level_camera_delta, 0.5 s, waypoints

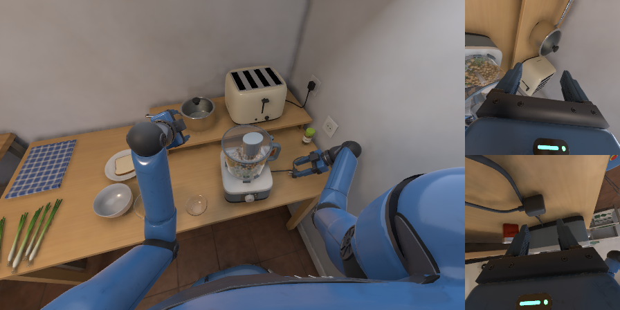R 311 722 476, -70 71 8, -11 0 -99, 54. L -178 425 452, 4 58 81, -38 -74 55, 78. Base. Camera 795, 0 79 61, 100 0 0

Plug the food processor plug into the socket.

R509539507501494501496 L500500500 B500500500
